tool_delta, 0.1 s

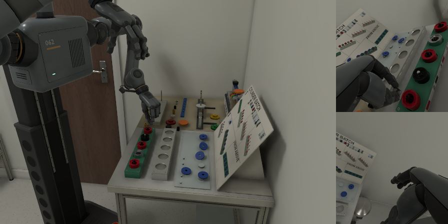R -119 156 730, 0 100 0, 89 0 -46, 96, tips 17 -13 122, 29 106 123, 6 107 125, -18 107 121. L -83 557 1071, 5 100 -6, -75 7 66, 0, tips 16 -35 124, 24 -58 125, 6 -43 70, -13 -40 62. Base. Camera 645, 0 43 90, 100 0 0

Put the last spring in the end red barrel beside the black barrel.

R500500500500500500500t500500500 L499501501500500500500t501496499i500505499m500500500r500500500 B500500500
